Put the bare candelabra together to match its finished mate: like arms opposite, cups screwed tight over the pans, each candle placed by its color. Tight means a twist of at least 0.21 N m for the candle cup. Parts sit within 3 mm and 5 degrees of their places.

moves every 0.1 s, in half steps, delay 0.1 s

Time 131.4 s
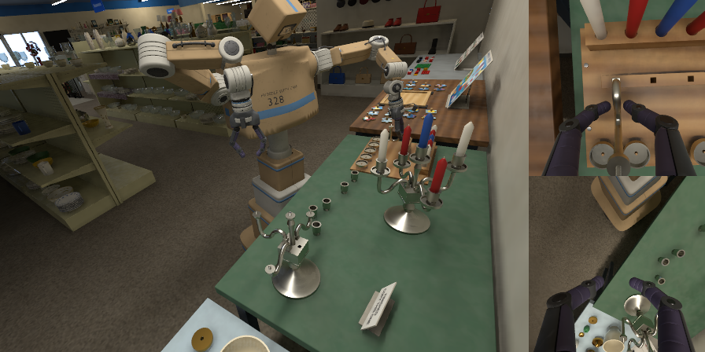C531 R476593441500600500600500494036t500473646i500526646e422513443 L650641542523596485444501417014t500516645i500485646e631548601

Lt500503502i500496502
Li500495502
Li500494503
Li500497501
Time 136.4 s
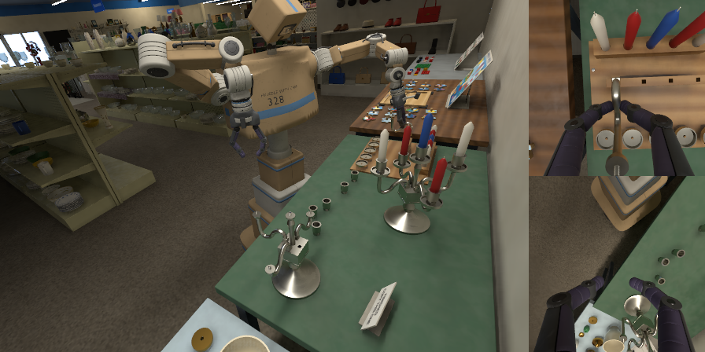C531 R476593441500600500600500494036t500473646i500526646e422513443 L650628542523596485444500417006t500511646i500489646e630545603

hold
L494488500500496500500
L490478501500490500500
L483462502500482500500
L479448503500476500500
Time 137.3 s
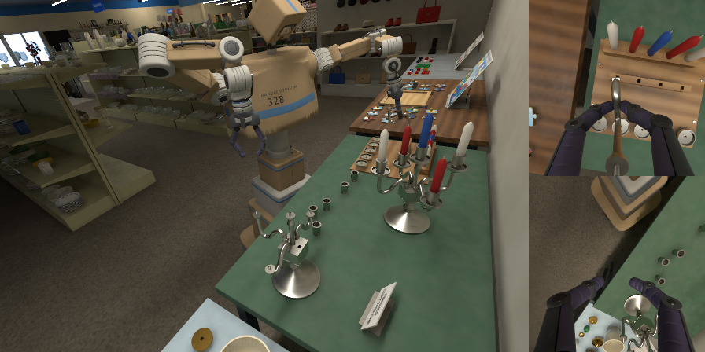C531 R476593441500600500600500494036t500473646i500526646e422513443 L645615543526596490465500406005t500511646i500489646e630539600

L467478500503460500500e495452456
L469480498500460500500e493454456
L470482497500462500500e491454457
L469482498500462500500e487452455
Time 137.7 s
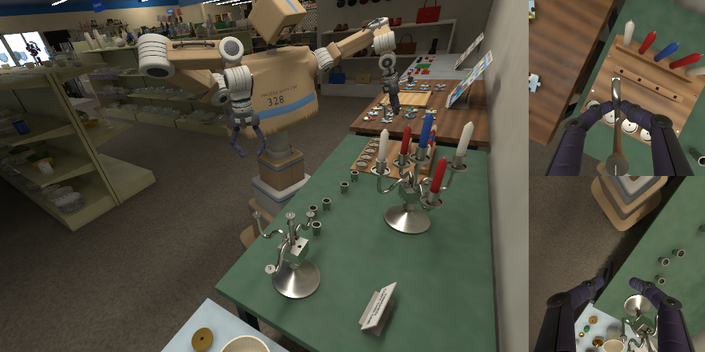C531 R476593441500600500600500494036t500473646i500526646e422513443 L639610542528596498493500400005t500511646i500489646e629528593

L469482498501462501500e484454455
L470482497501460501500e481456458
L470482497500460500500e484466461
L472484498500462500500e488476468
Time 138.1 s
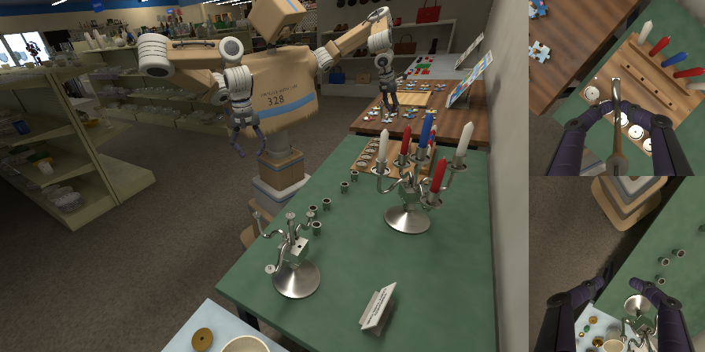C531 R476593441500600500600500494036t500473646i500526646e422513443 L633607542527596506520501402005t500511646i500489646e626519584

L470484500499462501500e489480470
L472484498499462501500e485476471
L472482498500462500500e479470471
L472482498500462500500e479474471
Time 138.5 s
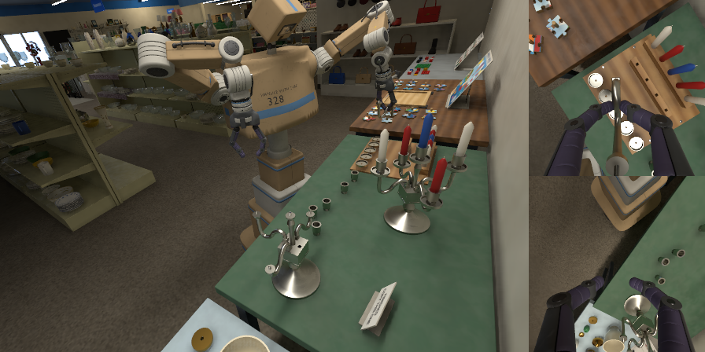C531 R476593441500600500600499494036t500473646i500526646e422513443 L628604541525596513546500411005t500511646i500489646e623513578

L470482497500460500500
L470482497500460500500
L472484498501462501500
L473484497499462501500
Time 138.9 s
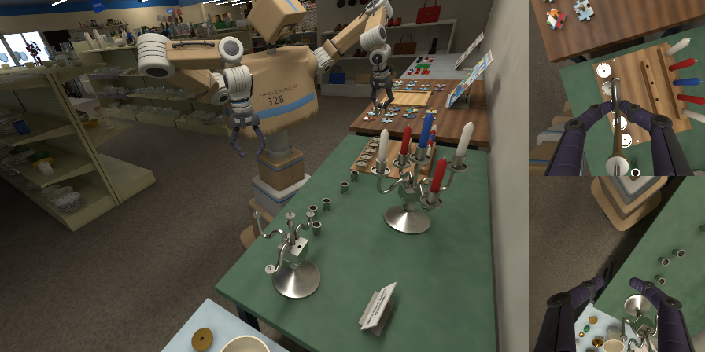C531 R476593441501600500600499494036t500473646i500526646e422513443 L622601541521596519569500428005t500511646i500489646e619509573

L473486497499462501500
L475490499500462500500e485488484
L476492497500462500500e481482482
L478492496500460500500e487488485
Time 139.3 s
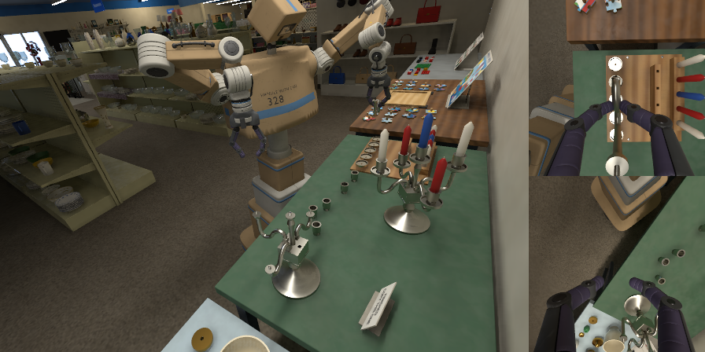C531 R476593441500600500600500494036t500473646i500526646e422513443 L616599540515596524586500449005t500511646i500489646e617507570

L476494494499462501500e496498487
L476496494499462501500e501502489
L478494496500462500500e502504490
L478494496500462500500e502506493
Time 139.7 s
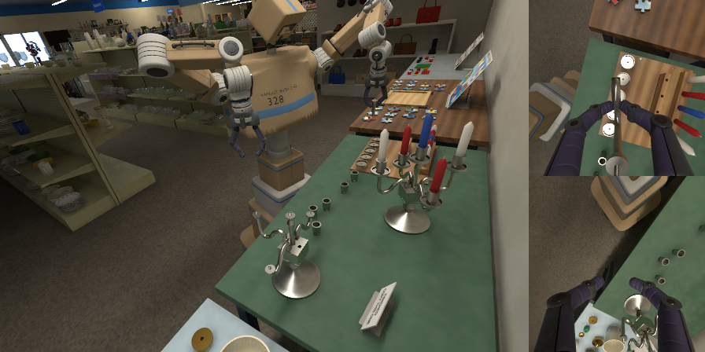C531 R476593441501600500600499494036t500473646i500526646e422513443 L611598539507596527598499478005t500511646i500489646e616506567

L478494496499462501500e502506496
L478494496499462501500
L478494496500462500500
L478494496500462500500
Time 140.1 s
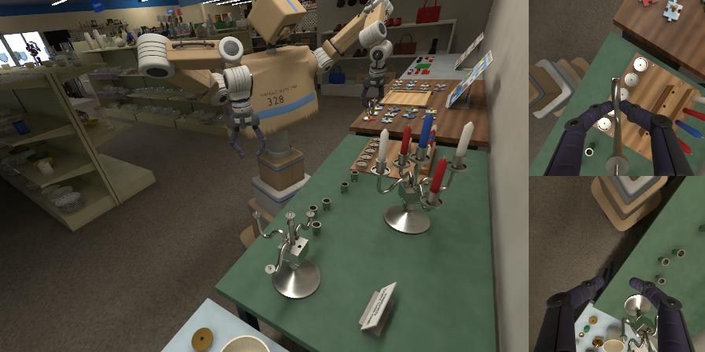C531 R476593441501600500600499494036t500473646i500526646e422513443 L607597538500596527600500502005t500511646i500489646e616507567

L478494496499462501500
L478494496499462501500
L478494496500462500500
L478494496500462500500
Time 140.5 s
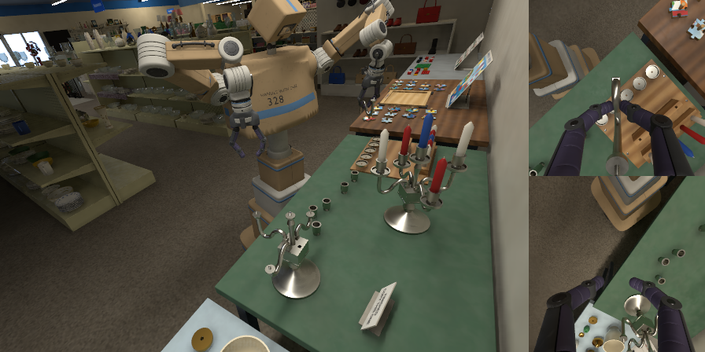C531 R476593441501600500600499494036t500473646i500526646e422513443 L602597536492596526596500529005t500511646i500489646e618508568

L478494496499462501500
L478494496499462501500e507504510
L476494497500460500500e505504509
L478494496500462500500e507506510
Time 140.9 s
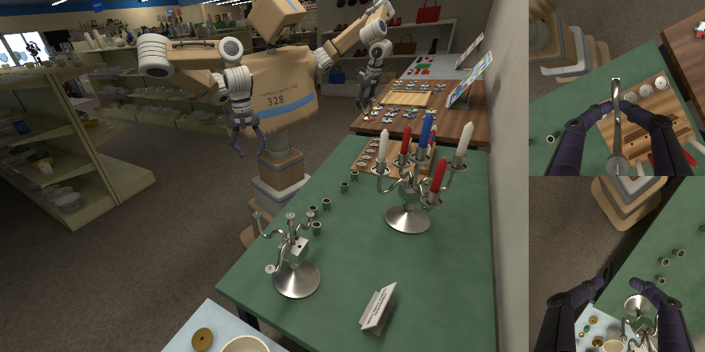C531 R476593441501600500600499494036t500473646i500526646e422513443 L597596535486596523584500554005t500511646i500489646e619510570

L482494498499468501500e507508510
L486494499499476501500
L490496501500484500500
L493498501500490500500
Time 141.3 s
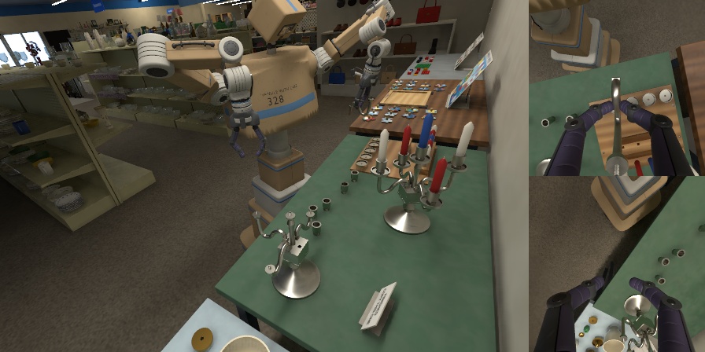C531 R476593441501600500600499494036t500473646i500526646e422513443 L593595534481596518569500572005t500511646i500489646e620511573

hold
L497496503499498501500
hold
L499498501500500500500
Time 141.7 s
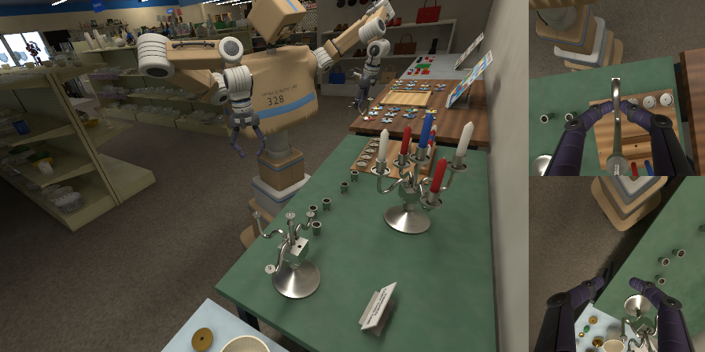C531 R476593441501600500600499494036t500473646i500526646e422513443 L593595534480596517566500575005t500511646i500489646e621511573

L499498501
hold
B502496499
B506490496
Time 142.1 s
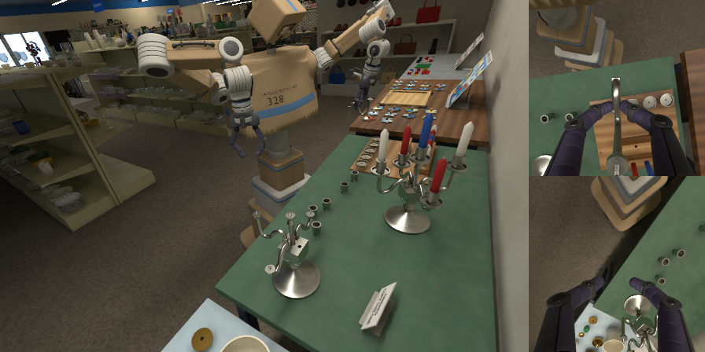C531 R476593441501600500600499494036t500473646i500526646e422513443 L592595534479596518566500575005t500511646i500489646e621511573

B510481492
L496496496 B514474488
B518466485
B522459482
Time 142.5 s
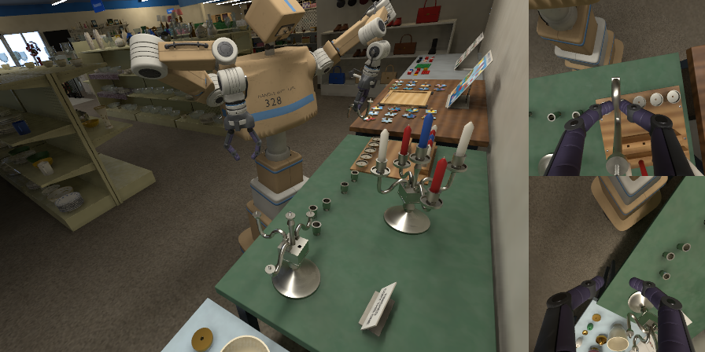C531 R470593435500600499600500492036t500473646i500526646e417513438 L589595525480596518567501574005t500511646i500489646e618511563

B525452479
B527448478
B530442475
B532438473
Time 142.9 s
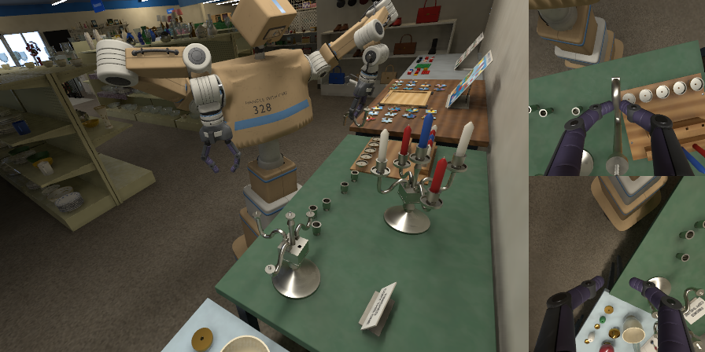C531 R452593415500600499599500486036t500473646i500526646e396513419 L576595498481596519572500570005t500511646i500489646e606511530

B533435472
B534434472
B534433472
B533436472
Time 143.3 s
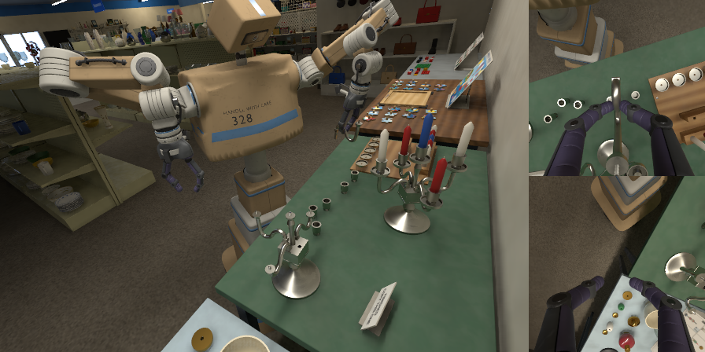C531 R430593395500600499598499479036t500473646i500526646e378513406 L560595469482596520577500564005t500511646i500489646e594511503

B532438473
B532438474
B529443476
B527448477
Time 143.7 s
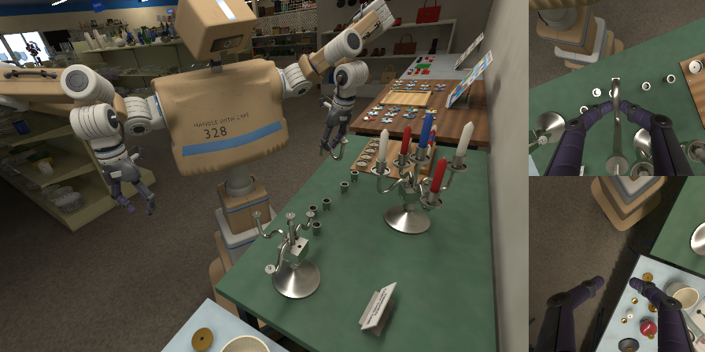C531 R405593375501600499596499471036t500473646i500526646e353513390 L540595439484596522581500558005t500511646i500489646e577511470

B524455480
B521461483
B517467486
B513475490
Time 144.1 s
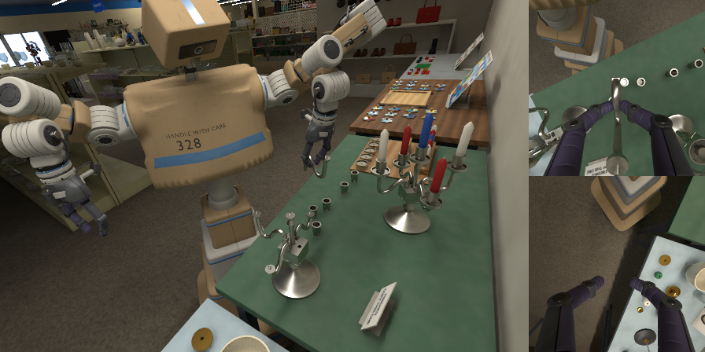C531 R383593360501600500594499465036t500473646i500526646e331513378 L522595415486596523585500553005t500511646i500489646e559511443

B509482493
B505491496
hold
hold
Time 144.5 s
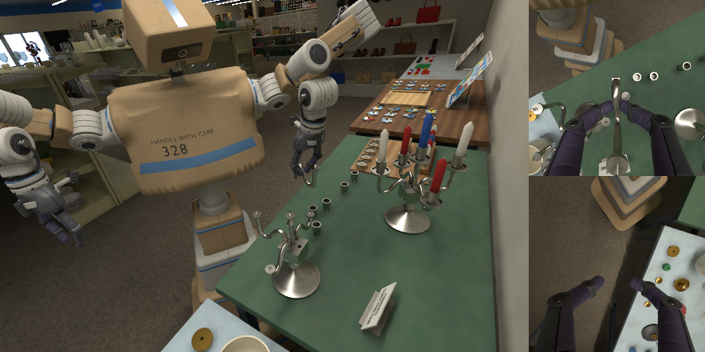C531 R376593356501600500593499464036t500473646i500526646e326513375 L516595408486596523586500551005t500511646i500489646e556511437

hold
hold
hold
L502498493500498500500
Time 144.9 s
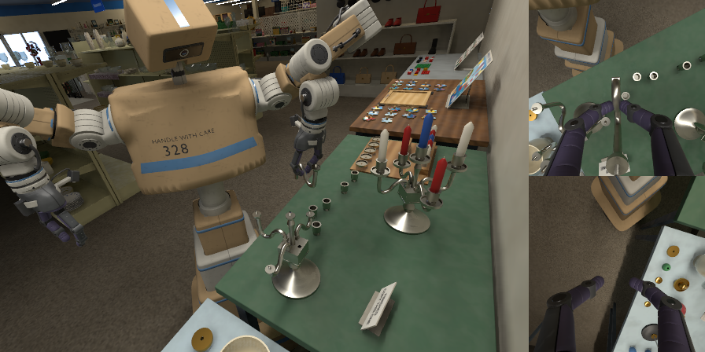C531 R376593356500600499593499464036t500473646i500526646e326513375 L516595408486596523586500551005t500511646i500489646e555511437

L508500485500494500500
L513504467500490500500
L518506449499486499500
L525510435499482499500
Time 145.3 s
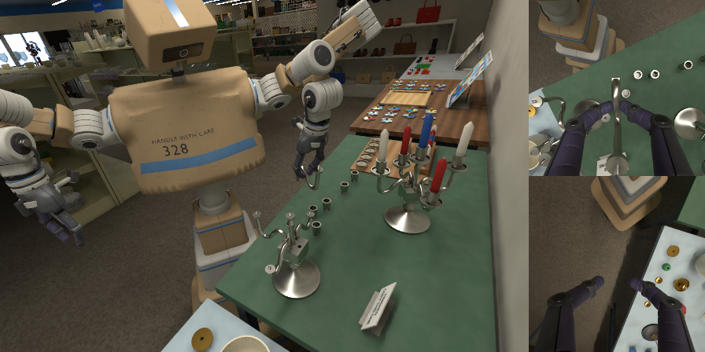C531 R376593356500600499593499464036t500473646i500526646e326513375 L518596404485596523584500555005t500511646i500489646e555512435

L528510426497478500500
L530512422497476500500
L527512422499478499500
L521514422499478499500e462514443
